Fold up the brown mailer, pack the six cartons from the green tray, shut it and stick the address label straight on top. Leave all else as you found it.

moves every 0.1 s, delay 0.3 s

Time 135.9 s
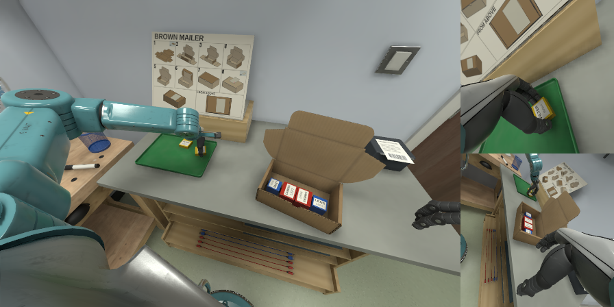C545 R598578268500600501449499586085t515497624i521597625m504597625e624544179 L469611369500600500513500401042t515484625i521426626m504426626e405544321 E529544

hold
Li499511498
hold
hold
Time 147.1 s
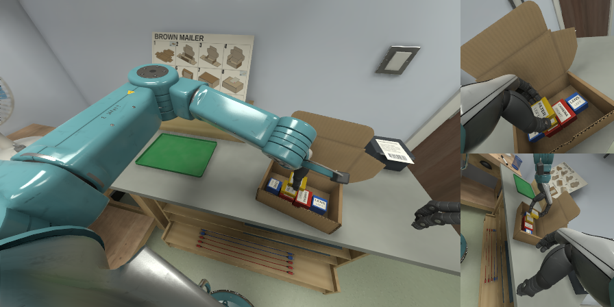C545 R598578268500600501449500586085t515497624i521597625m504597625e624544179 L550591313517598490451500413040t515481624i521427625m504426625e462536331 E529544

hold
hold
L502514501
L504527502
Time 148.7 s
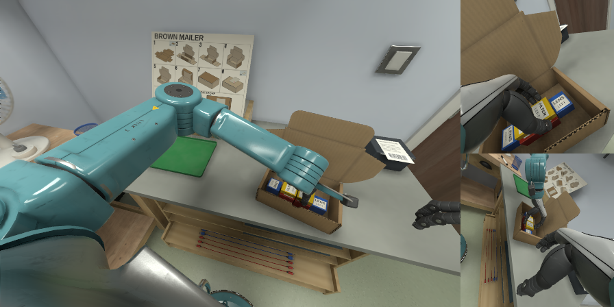C545 R598577268500600501449499586085t515497624i521597625m504597625e624544179 L557603311518598490451500413050t515487625i521422625m504421626e472544328 E529544

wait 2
E491499
E468496
E435492
E403487
E383485
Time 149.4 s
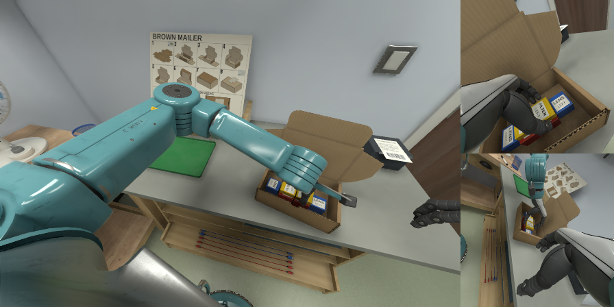C545 R597578270500600501448499585085t515497624i521597625m504597625e625544182 L555603312518598491453500412051t515486625i521420625m504420626e470544328 E528544

E379484
E392486
E422490
hold
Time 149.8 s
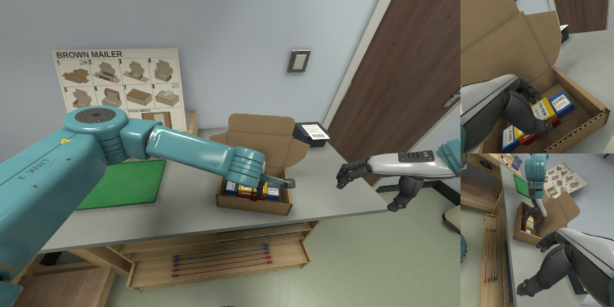C542 R572579305500600501418499557085t515497624i521597625m504597625e633545236 L517604327521598499492500400051t515486625i521420625m504420626e433545307 E504541

hold
hold
hold
hold
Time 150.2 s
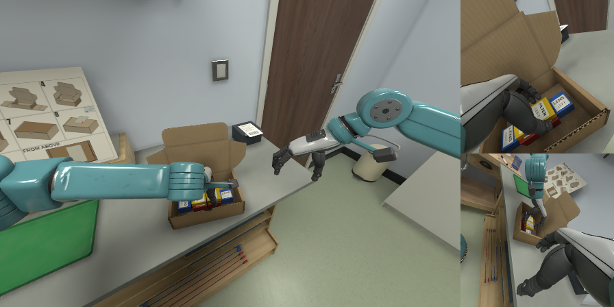C539 R544580325500600501404499528085t515497624i521597625m504597625e624546278 L484605328520598505525500403051t515486625i521420625m504420626e411546282 E485539

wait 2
R488489510500501512500 Lt500505500i500495500m500496500
R475478520499501525500 L500503500499500502500t500510500i500489500m500490500
R469473525499501531500 L502514501497500511500e520496508
R468474526499501531500 L503526502495500519500e536498513
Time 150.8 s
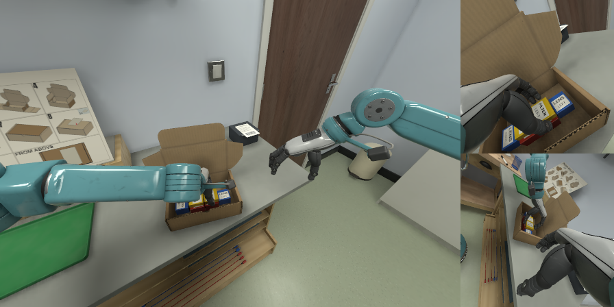C539 R541578327494600501404494527085t515497624i521597625m504597625e623546280 L483605327520598506526500403053t515487625i521419625m504419626e410546281 E485538

R469474526499501531500 L503525501496500516500
R469475525499501531500 L501519500
R467475525499502531500 L499510500
R466478526499502530500
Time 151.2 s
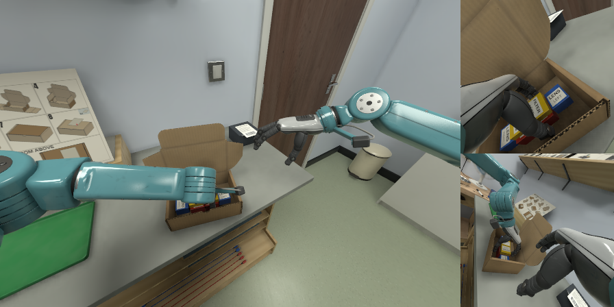C539 R528568336456590500414458528085t515497624i521597625m504597625e621549283 L483613328503600501526500403071t515496625i521410625m504410626e418546284 E485538

R464486527499502523500 Lm500498500
R460495524500501514500
R459511512 Lt501499500m501497501
R462524501500500502500 Lm501497501
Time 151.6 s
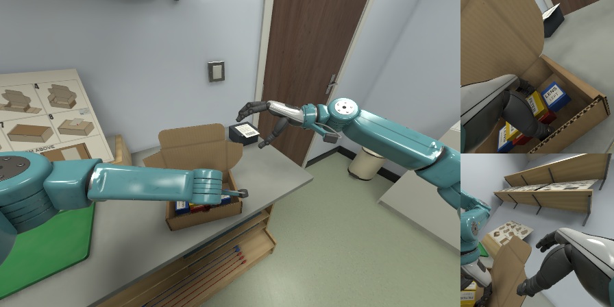C539 R511557348421562500441425531085t515497624i521597625m504597625e611561293 L483614328500600501526501403072t515497624i521410625m504412625e421547285 E485538

R470526496 Lm501496501
R479520496
R489511498 Li500501500m500496501
R496505499 Lm500495501
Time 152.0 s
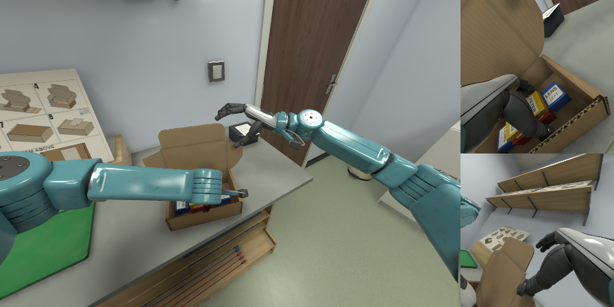C539 R497562351418557500446422531085t515497624i521597625m504597625e602568299 L483614328500600501526501403072t515497624i521409625m504411625e421547285 E485538

hold
hold
hold
Lm500494501
